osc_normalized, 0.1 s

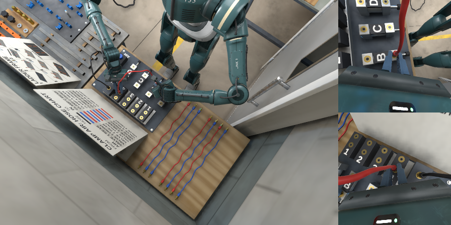R 540 -58 81, 48 40 -78, 65 -76 1, 14. L 379 76 64, -20 -57 -80, -94 33 0, 14. Base. Camera 640 366 1208, -15 -12 -98, -62 79 0

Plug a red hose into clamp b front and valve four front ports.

[0.003, 0.002, -0.009, 0.000, 0.000, 0.000, 1.00, 0.000, 0.000, 0.000, 0.000, 0.000, 0.000, 1.00, 0.000, 0.000, 0.000]
